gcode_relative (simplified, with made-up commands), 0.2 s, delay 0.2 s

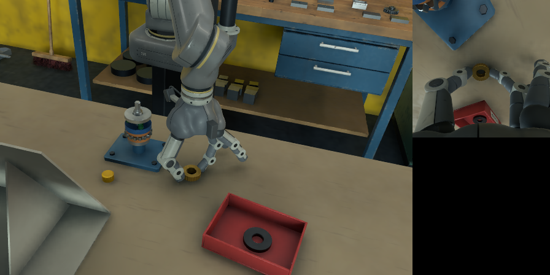R 550 279 23, 0 0 -100, -82 58 0, 35, tips 0 -31 175, 30 115 165, 0 27 177, -30 117 163. Camera 1144 482 565, -77 -23 -59, -34 94 8

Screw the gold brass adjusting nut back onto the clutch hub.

G91 G1 X-0.7 Y0.7 Z7.6 A0.0 B0.0 C0.0 S20.2
M100 (thumb) 0.0 -1.3 0.4
M100 (index) 0.0 -4.2 2.4
M100 (middle) 0.0 2.2 1.6
M100 (ring) 0.0 -4.7 3.0
